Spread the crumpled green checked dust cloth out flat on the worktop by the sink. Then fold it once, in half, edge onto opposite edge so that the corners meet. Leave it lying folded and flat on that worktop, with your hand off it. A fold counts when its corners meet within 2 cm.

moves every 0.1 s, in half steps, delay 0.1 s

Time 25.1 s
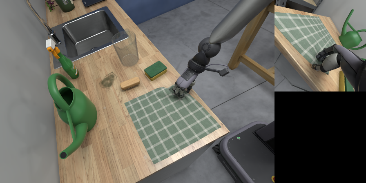C555 R529632336500600500415500447020t512520606i518551606m503553605r490553602e598536361

Rt501511499i500493500m500495500r500495500
Rt501511499i500493500m500495500r500495500
Rt501510499i500493499m500495500r500495500
Rt500508499i500493498m500495500r500495500
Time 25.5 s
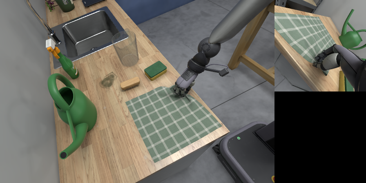C555 R528632336500600500415500447005t513527605i518544606m503547606r490547602e598536361

Rt500509499m500494500r500495500
Rt500509499m500494500r500494500
Rt500510499m500494500r500494500
Rt500511498
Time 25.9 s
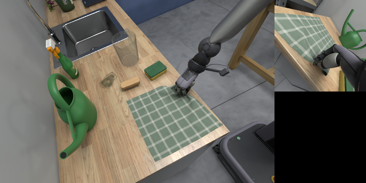C555 R529632336500600500415500447000t512529606i518541605m503540606r489541603e598536361

Rt501515496i499497499m500497498
Rt503527489i498489495m501493496
Rt505539480i497482491m502490494
R498506499t506541476i497480489m502488493
R497496497t505542477i496480489
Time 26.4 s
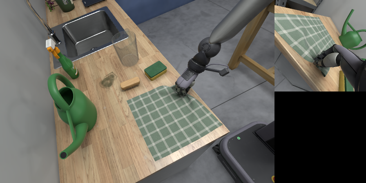C555 R528632336500600500415499447000t513533606i518540605m503539606r489538602e598536361

R495484495
R490466492
R489452491
R491442490500500500500i497479488
